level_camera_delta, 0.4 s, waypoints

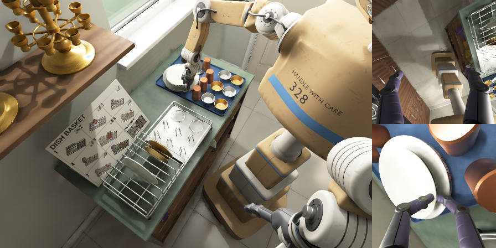R 0 957 877, -17 92 34, 27 38 -89, 0, tips 0 -7 143, 0 7 144. L 188 510 30, 0 100 0, -55 0 84, 126, tips 0 75 146, 0 -74 147. Base. Camera 1848, 1 85 53, 100 -1 0

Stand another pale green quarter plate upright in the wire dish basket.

R499456501495500498500t500523486i500464475 L500500500500500500500 B500500500
